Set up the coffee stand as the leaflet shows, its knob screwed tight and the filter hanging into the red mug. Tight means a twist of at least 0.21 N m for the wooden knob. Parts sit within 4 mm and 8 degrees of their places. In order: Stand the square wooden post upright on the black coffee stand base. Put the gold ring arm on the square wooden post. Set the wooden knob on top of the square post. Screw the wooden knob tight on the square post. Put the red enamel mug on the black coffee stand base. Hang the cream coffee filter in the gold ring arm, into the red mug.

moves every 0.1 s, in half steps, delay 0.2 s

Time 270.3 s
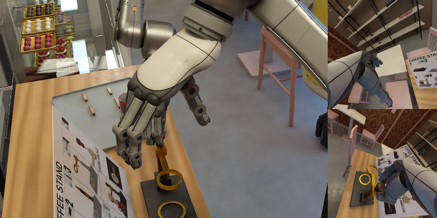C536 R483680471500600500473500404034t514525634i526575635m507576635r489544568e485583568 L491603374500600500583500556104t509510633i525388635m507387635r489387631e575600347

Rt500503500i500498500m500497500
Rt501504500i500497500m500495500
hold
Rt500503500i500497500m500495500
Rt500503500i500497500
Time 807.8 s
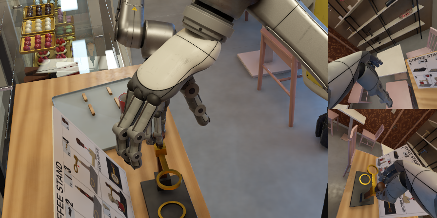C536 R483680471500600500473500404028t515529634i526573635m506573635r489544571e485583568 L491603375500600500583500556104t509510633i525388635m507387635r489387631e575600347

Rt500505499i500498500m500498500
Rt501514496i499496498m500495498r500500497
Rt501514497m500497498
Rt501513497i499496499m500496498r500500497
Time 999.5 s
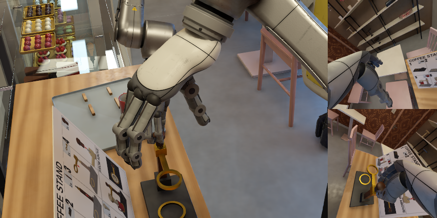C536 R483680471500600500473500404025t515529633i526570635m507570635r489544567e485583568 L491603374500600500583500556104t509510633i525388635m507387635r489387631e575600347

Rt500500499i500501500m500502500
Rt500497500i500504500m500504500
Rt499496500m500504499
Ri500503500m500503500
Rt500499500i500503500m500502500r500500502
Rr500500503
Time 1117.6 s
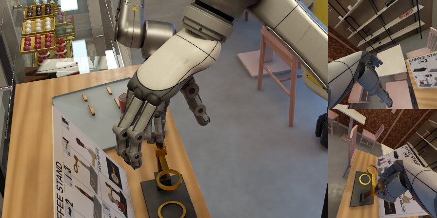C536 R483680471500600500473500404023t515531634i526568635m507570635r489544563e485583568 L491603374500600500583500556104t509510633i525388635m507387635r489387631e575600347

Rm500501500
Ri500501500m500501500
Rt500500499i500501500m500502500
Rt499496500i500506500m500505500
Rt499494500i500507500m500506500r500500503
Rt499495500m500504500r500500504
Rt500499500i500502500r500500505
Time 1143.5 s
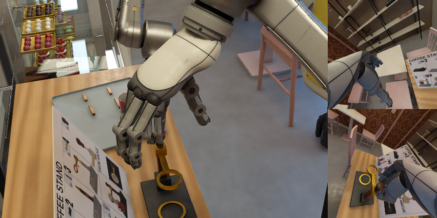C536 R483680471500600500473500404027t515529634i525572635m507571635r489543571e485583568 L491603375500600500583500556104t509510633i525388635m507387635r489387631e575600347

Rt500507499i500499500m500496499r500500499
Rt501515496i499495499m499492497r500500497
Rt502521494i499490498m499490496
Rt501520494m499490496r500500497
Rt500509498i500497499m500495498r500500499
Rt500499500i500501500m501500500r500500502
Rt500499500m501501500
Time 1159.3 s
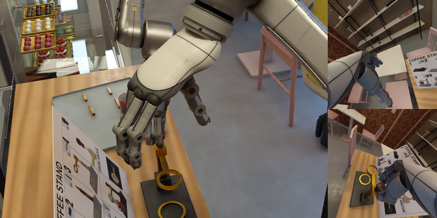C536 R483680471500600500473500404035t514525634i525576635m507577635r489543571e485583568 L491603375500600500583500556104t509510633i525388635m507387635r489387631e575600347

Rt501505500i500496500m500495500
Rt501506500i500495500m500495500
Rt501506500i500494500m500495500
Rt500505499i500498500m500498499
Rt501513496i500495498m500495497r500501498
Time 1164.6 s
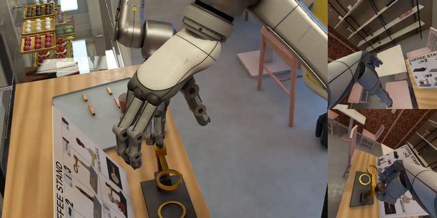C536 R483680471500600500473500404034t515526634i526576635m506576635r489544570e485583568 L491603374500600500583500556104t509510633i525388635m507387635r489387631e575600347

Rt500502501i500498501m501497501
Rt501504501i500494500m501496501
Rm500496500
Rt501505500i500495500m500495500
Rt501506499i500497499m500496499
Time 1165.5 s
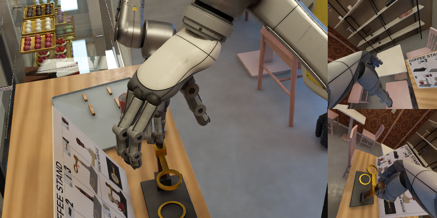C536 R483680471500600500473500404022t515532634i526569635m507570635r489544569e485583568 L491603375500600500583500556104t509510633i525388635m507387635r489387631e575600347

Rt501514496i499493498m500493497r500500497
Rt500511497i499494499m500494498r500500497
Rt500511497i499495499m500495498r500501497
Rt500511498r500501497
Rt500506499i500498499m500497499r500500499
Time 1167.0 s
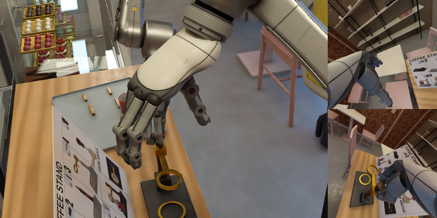C536 R483680471500600500473500404034t514525634i526575636m506576635r489543567e485583568 L491603374500600500583500556104t509510633i525388635m507387635r489387631e575600347

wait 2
Rr500500501
Rt501504500i500496500m500497500
Rt501505500i500494500m500495500
Rt501505500
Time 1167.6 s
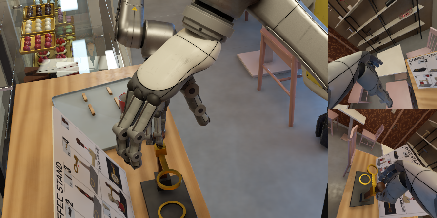C536 R483680471500600500473500404036t514525634i526576636m506576635r489543571e485583568 L491603374500600500583500556104t509510633i525388635m507387635r489387631e575600347

Rt501504500i500496500m500495500
Rt500501500i499499500m500499500
Rt501509498i499496499m500497499r500500498
Rt501518495i498492498m500493497r500500497
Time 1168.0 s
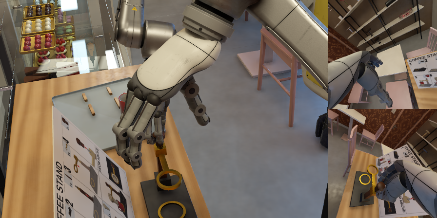C536 R483680471500600500473500404025t515529634i526570636m506571635r489543571e485583568 L491603375500600500583500556104t509510633i525388635m507387635r489387631e575600347

Rt502522493i499490497m500491496r500500497
Rt501516495i499492497m500493497r500500497
Rt501513497i499492498m500493498r500500497
Rt500512497r500500497
Rt500512497i499493498m500494498r500500497
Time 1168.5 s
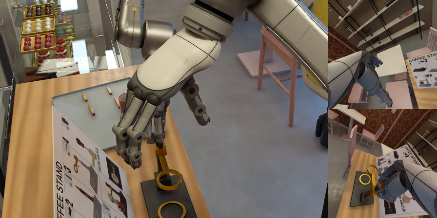C536 R483680471500600500473500404022t515531634i526569635m507570635r489543567e485583568 L491603375500600500583500556104t509510633i525388635m507387635r489387631e575600347

Rt501512497r500501497
Rt500506498i500497499m500497499r500500499
Rt500501500i500500501m500500501r500500502
Rt500499500i500501500m500501500
hold
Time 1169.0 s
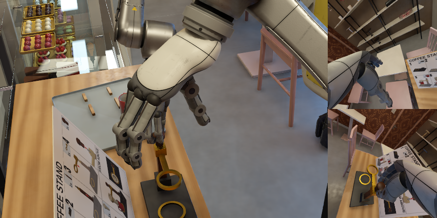C536 R483680471500600500473500404023t515530634i526569635m507570635r489544564e485583568 L491603374500600500583500556104t509510633i525388635m507387635r489387631e575600347

Ri500501500m500501500
Rt500499500i500502500m500502500
Rt499496500i500505500m500506500
Rt499494500i500506500r500500503
Rt499496500r500500504
Rt500499500m500501500r500500504
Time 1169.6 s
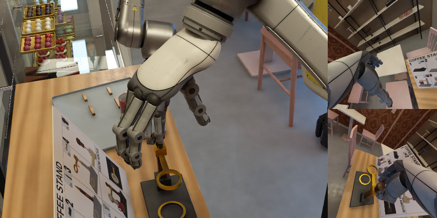C536 R483680471500600500473500404034t514526634i526574636m507576635r489544567e485583568 L491603374500600500583500556104t509510633i525388635m507387635r489387631e575600347

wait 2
Rr500500501
hold
Rt501504500i500496500m500497500
Rt501505500i500494500m500495500
Rt501505500i500494500m500495500
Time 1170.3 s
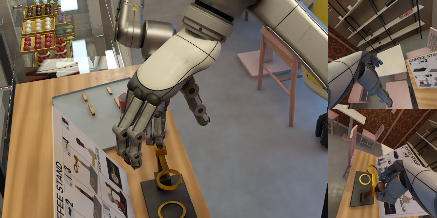C536 R483680471500600500473500404036t514525634i526576636m507577635r489544571e485583568 L491603374500600500583500556104t509510633i525388635m507387635r489387631e575600347

Rt501504500i500495500m500495500
Rt500501500i500499500m500499500
Rt500507498i499496499m500498499r500500499
Rt501516495i498492497m500494497r500500497
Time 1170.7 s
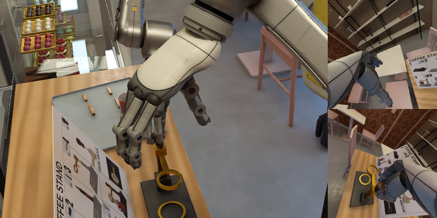C536 R483680471500600500473500404025t515530634i526570636m507571635r489544571e485583568 L491603375500600500583500556104t509510633i525388635m507387635r489387631e575600347

Rt502521493i498490496m500491496
Rt501519494r500500497
Rt502521494i499488497m500490497r500500497
Rt501521493r500500497
Rt501522493r500500497
Rt501520494i498489497r500501497
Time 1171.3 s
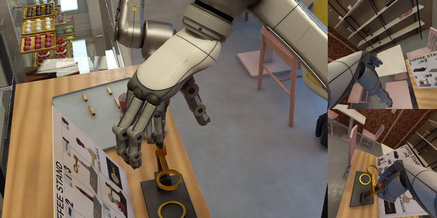C536 R483680471500600500473500404022t515532634i526569635m507570635r489544567e485583568 L491603375500600500583500556104t509510633i525388635m507387635r489387631e575600347

Rt501510497i499495498m500495498r500500499
Rt500501500i500501500m499500500r500500502
Rt500499500m500501500
Ri500501500m500501500
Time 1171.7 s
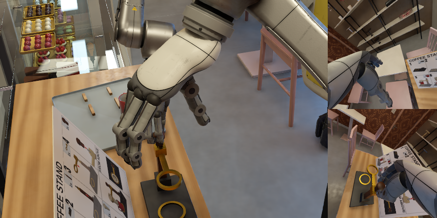C536 R483680471500600500473500404022t515531634i526568635m507570635r489544564e485583568 L491603374500600500583500556104t509510633i525388635m507387635r489387631e575600347

Ri500501500m500501500
Rt500500499i500501500m500501500
Rt499496500i500505500m500505500
Rt499494500i500506500m500505500r500499502
Ri499505500r500499504
Rt500499500
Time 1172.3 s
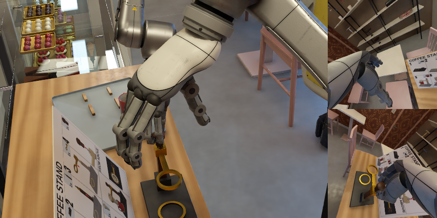C536 R483680471500600500473500404030t515527634i526573635m507574635r489544566e485583568 L491603374500600500583500556104t509510633i525388635m507387635r489387631e575600347

Rr500500503
hold
hold
hold
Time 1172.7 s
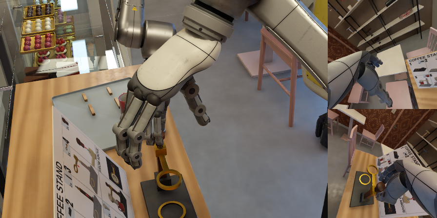C536 R483680471500600500473500404036t514525634i525576636m507577635r489543571e485583568 L491603375500600500583500556104t509510633i525388635m507387635r489387631e575600347

Rt500502500i500496500m500497500
Rt501504500i500495500m500495500
Ri500495500
Rt500503501i500495500m500495500
Rt500503501
Rt501504500
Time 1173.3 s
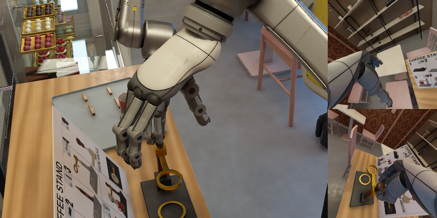C536 R483680471500600500473500404028t515528634i525572636m507572635r489543571e485583568 L491603374500600500583500556104t509510633i525388635m507387635r489387631e575600347

Rt500505498i500497499m500498499
Rt501513496i499494498m500494498r500501498
Rt501517495i499491497m500492497r500500497
Rt501517495r500500497
Rt501517495r500500497
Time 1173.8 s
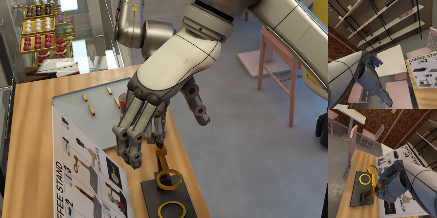C536 R483680471500600500473500404023t515530634i526569635m507570635r489544570e485583568 L491603374500600500583500556104t509510633i525388635m507387635r489387631e575600347

Rt500508498i499496499m500496499r500500499
Rt500499500i499500500m499500500r500500502
Ri500501500m500501500
Rt500499500i500501500
Ri500501500m500501500
Rt500499500i500501500m500502500
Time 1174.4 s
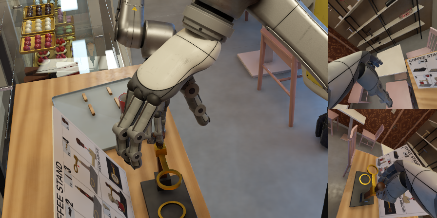C536 R483680471500600500473500404026t515528634i526570635m507571635r489543569e485583568 L491603374500600500583500556104t509510633i525388635m507387635r489387631e575600347

Rt499496500i500505500m500506500
Rt499495500i500506500r500500501
Rt499497500
Rr500500501
Rr500500501
hold
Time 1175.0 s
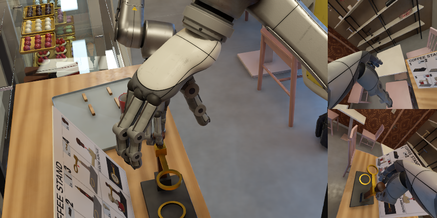C536 R483680471500600500473500404036t514524634i526576635m507577635r489543571e485583568 L491603374500600500583500556104t509510633i525388635m507387635r489387631e575600347

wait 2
Rt500503500i500496500m500496500
Rt501505500i500495500m500495500
Ri500495500m500495500
Rt501504500i500495500m500495500
Rt501503500i500497500
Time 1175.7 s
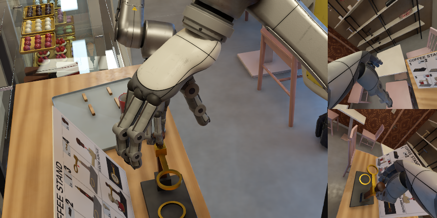C536 R483680471500600500473500404029t515528634i526572635m507573635r489543571e485583568 L491603374500600500583500556104t509510633i525388635m507387635r489387631e575600347

Rm500498499
Rt501511497i499495498m500495497r500500498
Rt502520494i498491497m499491496r500500497
Rt502521494i498491497r500500497
Rt502521494i499489497m499490497r500500497
Rt502521494i499489497m500490497r500500497
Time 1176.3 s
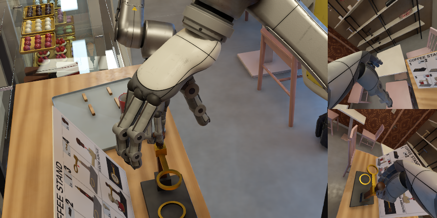C536 R483680471500600500473500404022t515531634i525569635m507569635r489543569e485583568 L491603375500600500583500556104t509510633i525388635m507387635r489387631e575600347

Rt501520494r500500497
Rt501518494i498491497r500501497
Rt500510498i499495499m500496499r500500499
Rt500501500i501500500m499500500r500500502
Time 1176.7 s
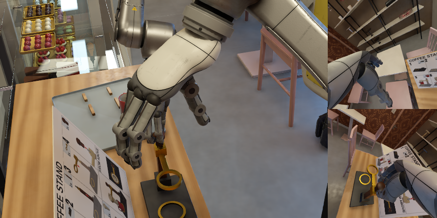C536 R483680471500600500473500404021t515531634i526568635m507569635r489544565e485583568 L491603375500600500583500556104t509510633i525388635m507387635r489387631e575600347

Rt500499500i500501500m500501500
hold
Ri500501500m500501500
Rt500500499i500501500m500501500
Rt499496500i500505500m500506500
Rt499494500i500506500r500500502
Rt499495500r500500503
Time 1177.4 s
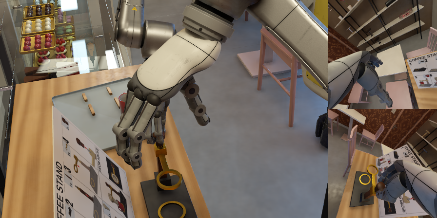C536 R483680471500600500473500404026t515529634i526571635m506571635r489544567e485583568 L491603374500600500583500556104t509510633i525388635m507387635r489387631e575600347

Rt500499500r500500504
hold
hold
hold
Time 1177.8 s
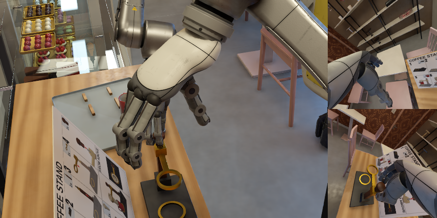C536 R483680471500600500473500404036t514524634i526576635m506576635r489544570e485583568 L491603374500600500583500556104t509510633i525388635m507387635r489387631e575600347

hold
Rt500503500i499496500m500496500
Rt501505500i499495500m500495500
Ri500495500m500495500
Rt501504500i500495500m501495500
Rt500500501i500497500
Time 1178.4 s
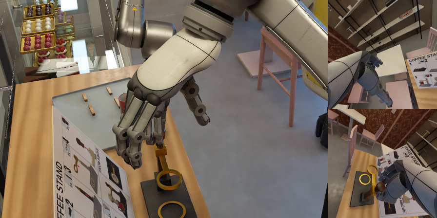C536 R483680471500600500473500404028t515528634i525572635m506573635r489544571e485583568 L491603374500600500583500556104t509510633i525388635m507387635r489387631e575600347

Rt500505499i499498499m500498499
Rt501515496i499494498m499494497r500500497
Rt502522493i499492497m499492496
Rt501519494r500500497
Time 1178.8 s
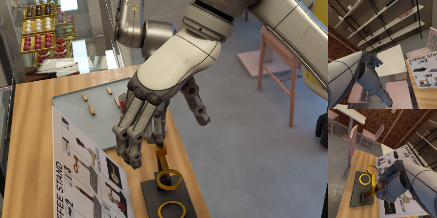C536 R483680471500600500473500404024t515530634i525569635m507570635r489544570e485583568 L491603374500600500583500556104t509510633i525388635m507387635r489387631e575600347

Rt502520494i499490497m500490496r500500497
Rt501513497i499493499m500493498r500500497
Rt501513497r500500497
Rt501513496r500501497
Rt500507498i499497499m500497499r500500499
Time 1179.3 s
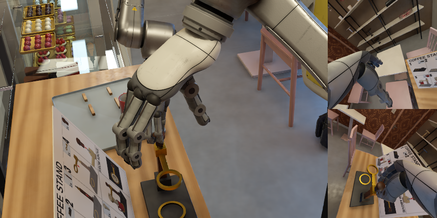C536 R483680471500600500473500404022t515531634i526569635m507569635r489544566e485583568 L491603375500600500583500556104t509510633i525388635m507387635r489387631e575600347

Rt500501500i500500499m500500499r500500502
Rt500500499i500501500m500501500
Rt500500499i500501500m500501500
Rt500500499i500501500m500501500
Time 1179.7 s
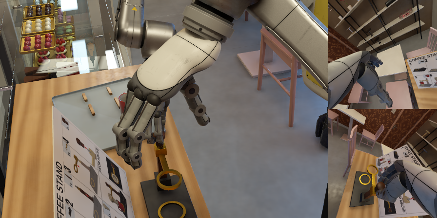C536 R483680471500600500473500404025t515529634i526570635m506570635r489544566e485583568 L491603374500600500583500556104t509510633i525388635m507387635r489387631e575600347

Rt500499500i500501500m500502500
Rt499496501i500505500m500505500
Rt499495501i500505500m500505500r500499502
Rt499497500i500505500r500499504
Rt500499500
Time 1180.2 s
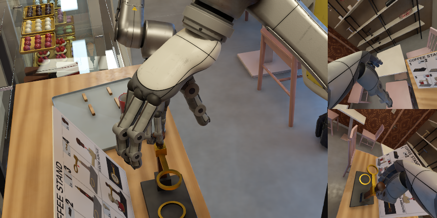C536 R483680471500600500473500404031t515527634i526573635m507574635r489544566e485583568 L491603374500600500583500556104t509510633i525388635m507387635r489387631e575600347

Rr500500503
hold
hold
hold
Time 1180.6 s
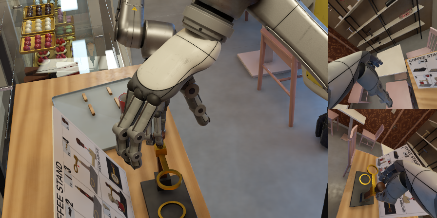C536 R483680471500600500473500404036t514525634i526577635m507576635r489543571e485583568 L491603374500600500583500556104t509510633i525388635m507387635r489387631e575600347

Rt501503500i500497500m500497500
Rt501505500i500495500m500496500
Ri500495500m500496500
Rt501504500i500495500m500496500
Rt501504500i500496500m500496500
Rt500504499i499498499m500499499
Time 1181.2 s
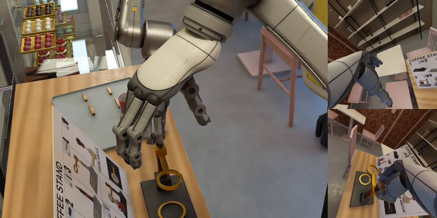C536 R483680471500600500473500404027t515529634i526571635m507572635r489543571e485583568 L491603375500600500583500556104t509510633i525388635m507387635r489387631e575600347

Rt501513496i499495498m500496498r500501498
Rt502521493i498491497m500492496r500500497
Rt502521493m500491496r500500497
Rt502521493i499489497m500490496r500500497
Rt501521494r500500497
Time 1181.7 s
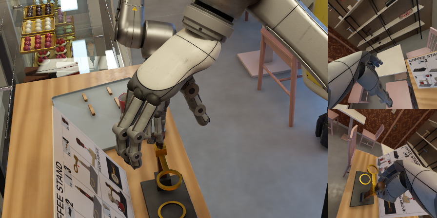C536 R483680471500600500473500404022t516532633i525570635m507570634r489544569e485583568 L491603375500600500583500556104t509510633i525388635m507387635r489387631e575600347

Rt501521494r500500497
Rt501521493m499490497r500501497
Rt501511497i499495499m500495499r500500499
Rt500500499i499500500m500500499r500500502
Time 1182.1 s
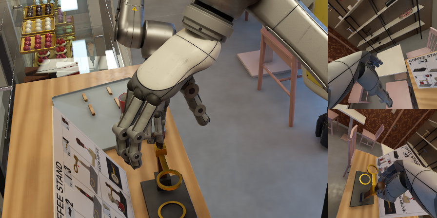C536 R483680471500600500473500404022t516532634i526569635m507570634r489544565e485583568 L491603375500600500583500556104t509510633i525388635m507387635r489387631e575600347

Rt500499500i500501500m500501500
hold
Rt500501500i500501500m500501500
Rt500500499i500502500m500502500
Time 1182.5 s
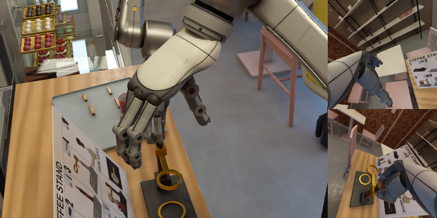C536 R483680471500600500473500404026t515529634i526570635m507571635r489544566e485583568 L491603374500600500583500556104t509510633i525388635m507387635r489387631e576600347

Rt500497500i500504500m501505500
Rm500504500
Rm500501500
Rt500498500i500502500m500501500r500500502
Ri500502500r500500503
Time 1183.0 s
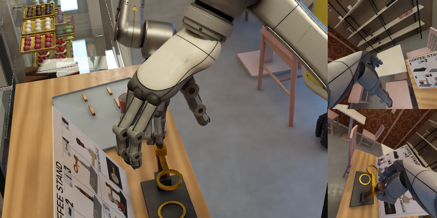C536 R483680471500600500473500404032t515526634i526574635m507575634r489544567e485583568 L491603374500600500583500556104t509510633i525388635m507387635r489387631e575600347

Rr500500504
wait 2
Rt500502501i500497501m500498501r500500501
Rt501504501i500496501m500496501
Ri500495500
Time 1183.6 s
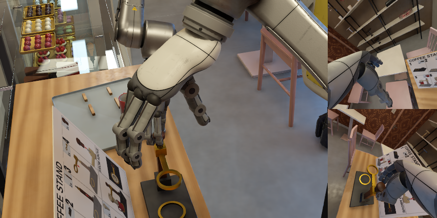C536 R483680471500600500473500404035t514525634i526576635m507576635r489544571e485583568 L491603375500600500583500556104t509510633i525388635m507387635r489387631e575600347

Rt501505500i500495500m500495500
Rt500505499i499496499m500498499
Rt501512497i499494498m500495498r500500498
Rt502518494i498491497m499492496r500500497
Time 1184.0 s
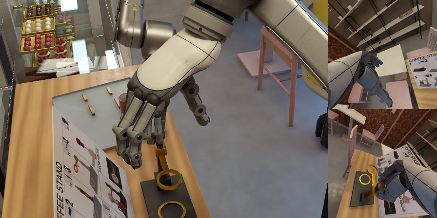C536 R483680471500600500473500404026t515529635i526570636m507571636r489544571e485583568 L491603375500600500583500556104t509510633i525388635m507387635r489387631e575600347

Rt501518494r500500497
Rt501515496i499492498m499493498r500500497
Rt500513496i499493498m500495498r500500497
Rt500514496r500500497
Rt500513496r500500497
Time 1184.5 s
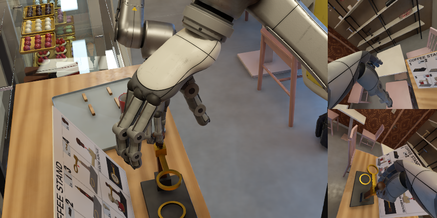C536 R483680471500600500473500404022t515531634i526569635m506570635r489544567e485583568 L491603375500600500583500556104t509510633i525388635m507387635r489387631e575600347

Rt500513496r500501497
Rt500507498i500497499m500498499r500500499
Rt500501500i501500500m500500501r500500502
Rt500499500i500501500m500501500
